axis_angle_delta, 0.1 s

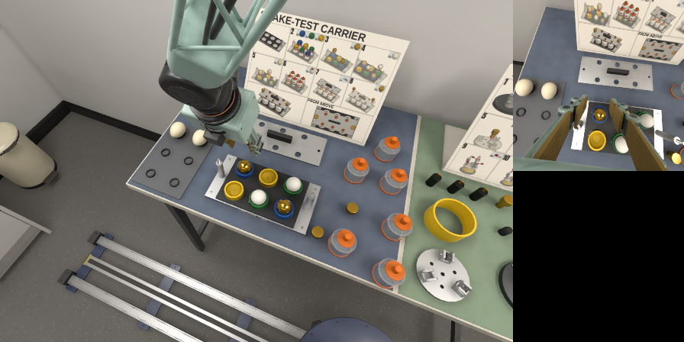R 604 -412 107, -1 -34 -94, -100 0 1, 58. Base. Camera 404 -31 680, 20 -47 -86, -92 -39 0

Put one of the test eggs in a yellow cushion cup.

position: 4.3 1.1 -0.3; rotation: -0.99 -0.09 0.06 8.9
base: 0.0 0.0 0.0
